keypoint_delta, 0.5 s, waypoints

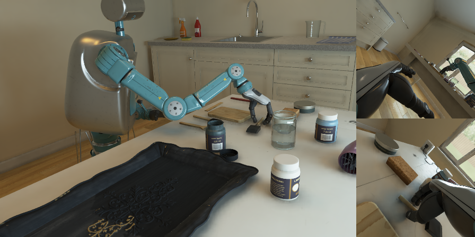R 306 445 1159, 1 100 0, 87 0 -50, 25, tips 15 26 125, 21 66 126, 4 67 125. L -97 528 1509, 33 -1 -95, -95 2 -33, 96, tips 15 12 123, 21 -106 124, 4 -106 125. Camera 1220, -2 34 94, 100 7 0

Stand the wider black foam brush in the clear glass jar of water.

R500500500510500494489500506t500507500i500493500m500494500 L500500500499499500499499500
